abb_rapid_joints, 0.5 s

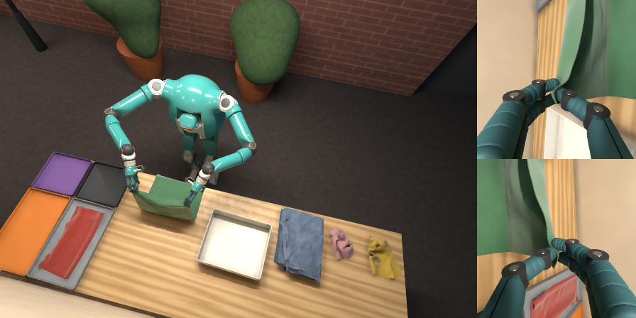R joints 77 57 -59 92 -121 46 -130, 670 -140 1057, 73 35 -58, 62 0 78, 0, tips 0 -5 146, 12 1 145, -12 7 148. L joints 67 56 -46 93 -123 52 -137, 667 168 1054, 74 -34 -58, -62 0 -78, 0, tips 0 4 146, 12 -4 147, -12 -5 147. Torso joints 486. Base. Camera 1099 491 2483, -48 -7 -87, -23 97 5
T_ROB_R: MoveAbsJ [76.7,56.9,-59.4,91.6,-121.3,46.0,-130.1], vmax, fine, tool0;
T_ROB_R: g_MoveTo 0.0;
T_ROB_R: Set_thumb [0.0,-5.1,146.3];
T_ROB_R: Set_index [11.5,1.3,145.3];
T_ROB_R: Set_middle [-11.5,7.4,147.8];
T_ROB_L: MoveAbsJ [67.4,55.5,-46.0,92.6,-123.4,51.9,-137.2], vmax, fine, tool0;
T_ROB_L: g_MoveTo 0.0;
T_ROB_L: Set_thumb [0.0,3.9,146.1];
T_ROB_L: Set_index [11.5,-4.3,146.8];
T_ROB_L: Set_middle [-11.5,-4.8,147.1];
Set_torso [486.4];
Set_base [0.0,0.0,0.0];

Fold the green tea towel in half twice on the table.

T_ROB_R: MoveAbsJ [77.1,56.9,-59.2,91.4,-121.7,46.1,-130.0], vmax, fine, tool0;
T_ROB_R: g_MoveTo 0.5;
T_ROB_R: Set_thumb [0.0,22.8,127.9];
T_ROB_R: Set_index [11.5,-16.3,134.5];
T_ROB_R: Set_middle [-11.5,-16.3,135.0];
T_ROB_L: MoveAbsJ [67.9,55.6,-45.8,92.4,-123.4,51.8,-137.5], vmax, fine, tool0;
T_ROB_L: Set_thumb [0.0,-23.9,128.0];
T_ROB_L: Set_index [11.5,16.3,135.5];
T_ROB_L: Set_middle [-11.5,17.8,135.0];
Set_base [0.2,0.0,0.0];
